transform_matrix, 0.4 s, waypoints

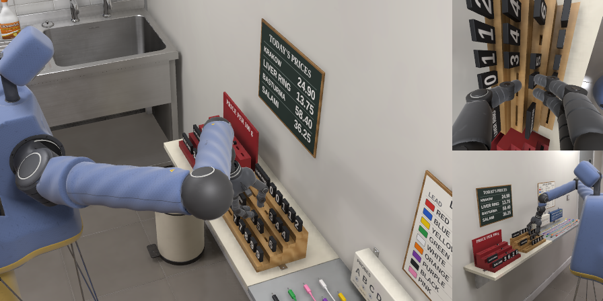R 689 -342 124, 42 -3 -91, -90 8 -42, 22, tips 0 -23 176, 15 21 178, -15 22 178. Base. Camera -111 -1680 1449, 38 72 -58, 89 -46 1
matrix: -0.084 -0.904 0.419 0.689 -0.997 0.076 -0.035 -0.342 -0.001 -0.420 -0.908 0.124; gripper: 0.022; thumb: 0.000 -0.023 0.176; index: 0.015 0.021 0.178; middle: -0.015 0.022 0.178
base: 0.000 0.000 0.000

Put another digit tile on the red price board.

matrix: -0.084 -0.904 0.419 0.689 -0.997 0.076 -0.034 -0.343 -0.002 -0.420 -0.908 0.093; gripper: 0.023; thumb: 0.000 -0.024 0.176; index: 0.015 0.022 0.178
